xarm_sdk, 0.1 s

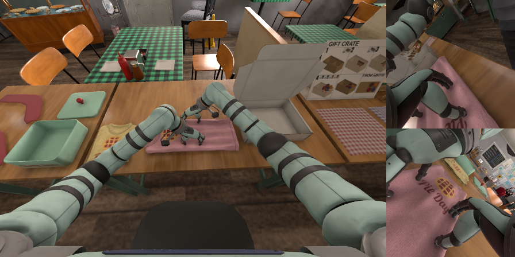R 545 8 24, 0 0 -100, -4 100 0, 56, tips 13 5 104, 17 74 105, 3 73 105. L 424 3 23, 0 0 -100, -4 100 0, 55, tips 13 -5 104, 18 -74 106, 4 -73 105. Base. Head 0 47. Camera 145 0 543, 57 0 -82, 0 -100 0
right.set_servo_cartesian([545.2, 8.3, 23.9, -179.9, 0.1, -178.0])
right.set_gripper_position(590)
right.move_thumb(12.8, 5.0, 104.3)
right.move_index(17.3, 73.8, 105.1)
right.move_middle(3.3, 73.3, 105.2)
left.set_servo_cartesian([423.9, 3.2, 23.3, 180.0, 0.1, -177.8])
left.set_gripper_position(583)
left.move_thumb(12.6, -5.5, 104.4)
left.move_index(17.6, -73.6, 105.7)
left.move_middle(3.6, -73.2, 105.4)
base.move(0.0, 0.0, 0.0)
head.move(0.0, 47.0)

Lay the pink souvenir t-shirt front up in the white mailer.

right.set_servo_cartesian([545.4, 8.6, 20.2, -179.9, 0.1, -178.0])
right.set_gripper_position(594)
right.move_thumb(12.8, 4.8, 104.3)
right.move_index(17.3, 74.0, 105.1)
right.move_middle(3.4, 73.5, 105.2)
left.set_servo_cartesian([423.9, 2.4, 20.8, 180.0, 0.1, -177.8])
left.set_gripper_position(588)
left.move_thumb(12.6, -5.2, 104.4)
left.move_index(17.5, -73.8, 105.7)
left.move_middle(3.6, -73.4, 105.5)
base.move(-0.1, 0.2, 0.0)
